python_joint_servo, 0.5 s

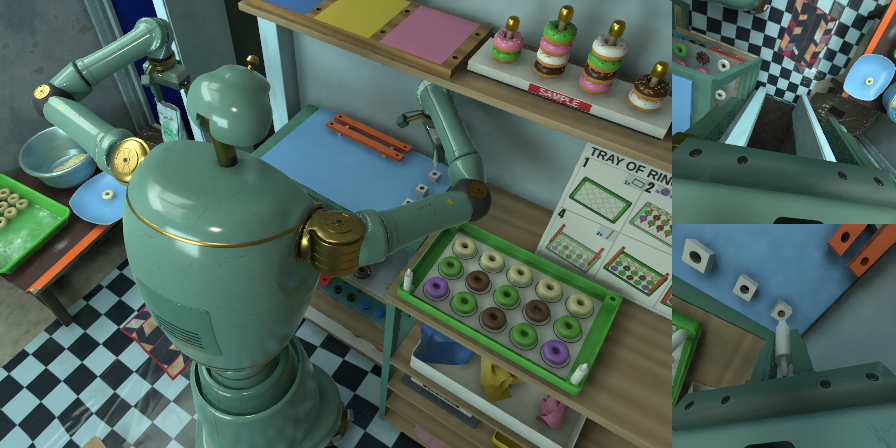R joints 92 40 -66 87 120 -135 141, 601 -276 98, 10 -12 -99, 77 64 0, 17. L joints 141 84 -109 117 149 -131 80, 407 421 169, 0 0 -100, 1 100 0, 110. Torso joints 217. Base. Camera -446 -562 1105, 55 32 -77, 47 -88 -3
right.servo_j([1.600, 0.698, -1.149, 1.516, 2.098, -2.348, 2.460])
right.gripper.move(0.017)
left.servo_j([2.457, 1.470, -1.907, 2.036, 2.600, -2.284, 1.404])
left.gripper.move(0.110)
torso.move(0.217)
base.move(0.000, 0.000, 0.000)

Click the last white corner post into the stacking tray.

right.servo_j([1.601, 0.800, -1.110, 1.574, 2.163, -2.397, 2.448])
right.gripper.move(0.009)
left.servo_j([2.457, 1.470, -1.907, 2.037, 2.599, -2.283, 1.404])
